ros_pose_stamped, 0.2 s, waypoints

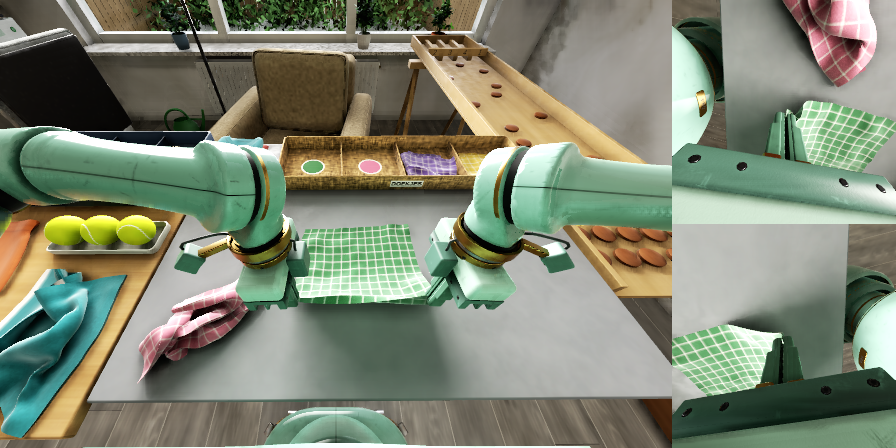R 347 -158 854, -13 10 -99, -99 -2 13, 2. L 346 71 856, -13 -10 -99, 99 -1 -13, 2. Base. Head 0 52. Camera 217 0 1205, 62 0 -78, 0 -100 0
right_pose: {position: {x: 0.3472, y: -0.1584, z: 0.8541}, orientation: {x: 0.709, y: -0.701, z: -0.081, w: 0.010}}
right_gripper: {position: 0.0018}
left_pose: {position: {x: 0.3458, y: 0.0710, z: 0.8560}, orientation: {x: -0.707, y: -0.702, z: 0.083, w: 0.010}}
left_gripper: {position: 0.0022}
base: {forward: 0.0000, left: 0.0000, turn_left: 0.000}
head: {pan: -0.002, tilt: 0.901}

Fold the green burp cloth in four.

right_pose: {position: {x: 0.3420, y: -0.1604, z: 0.8516}, orientation: {x: 0.708, y: -0.701, z: -0.088, w: 0.016}}
right_gripper: {position: 0.0000}
left_pose: {position: {x: 0.3410, y: 0.0727, z: 0.8525}, orientation: {x: -0.705, y: -0.703, z: 0.088, w: 0.020}}
left_gripper: {position: 0.0054}
head: {pan: -0.003, tilt: 0.900}
